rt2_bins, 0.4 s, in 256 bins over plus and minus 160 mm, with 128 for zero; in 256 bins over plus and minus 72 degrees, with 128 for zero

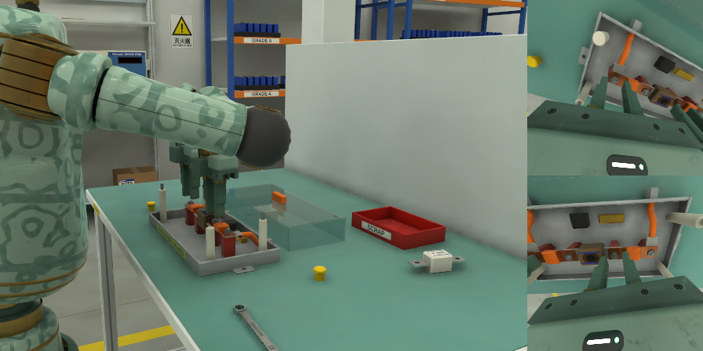R 406 -51 84, 0 0 -100, 18 -98 0, 26. L 407 104 84, 0 0 -100, 18 -98 0, 26. Base. Camera 23 -1006 392, 45 86 -22, 89 -46 0

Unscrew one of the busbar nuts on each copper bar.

0 128 128 127 128 128 37 195 128 128 128 128 128 37 195 128 128 128
